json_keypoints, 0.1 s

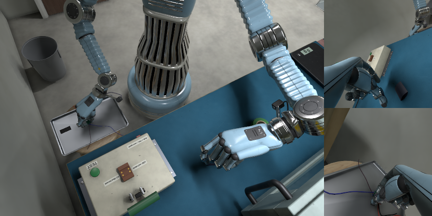R 545 -239 470, -1 -2 -100, 87 -50 0, 0, tips 18 76 127, 17 105 127, 6 69 81, -10 65 58, -22 63 51. L 688 301 850, 33 9 -94, -29 96 -2, 23, tips 17 -56 128, 16 -122 128, 6 -69 82, -9 -63 72, -21 -61 63. Camera 880 139 1393, -49 -5 -87, -25 97 8
{"right": {"points": [545.5, -236.6, 590.0, 535.8, -233.7, 470.0, 553.2, -243.6, 470.0], "thumb": [18.1, 75.9, 127.4], "index": [16.8, 104.6, 127.3], "middle": [6.5, 68.7, 81.0], "ring": [-9.9, 64.9, 57.6], "little": [-21.7, 62.6, 50.9]}, "left": {"points": [648.8, 290.7, 962.9, 682.2, 321.4, 849.8, 694.7, 280.6, 850.5], "thumb": [16.7, -56.5, 127.6], "index": [16.5, -122.2, 127.7], "middle": [6.5, -69.1, 81.9], "ring": [-9.2, -63.0, 71.9], "little": [-20.5, -60.6, 62.7]}}

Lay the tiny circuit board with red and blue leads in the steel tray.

{"right": {"points": [545.5, -236.5, 589.8, 535.8, -233.6, 469.8, 553.1, -243.6, 469.9], "thumb": [18.2, 73.7, 127.1], "index": [16.9, 108.6, 127.2], "middle": [6.6, 67.1, 80.2], "ring": [-10.3, 65.4, 57.5], "little": [-20.6, 62.4, 51.4]}, "left": {"points": [648.8, 290.8, 962.9, 682.4, 320.9, 849.8, 694.6, 281.2, 850.5], "thumb": [16.8, -55.7, 127.5], "index": [16.4, -122.6, 127.3], "middle": [6.6, -68.5, 81.9], "ring": [-9.3, -63.0, 71.9], "little": [-19.9, -60.2, 61.9]}}
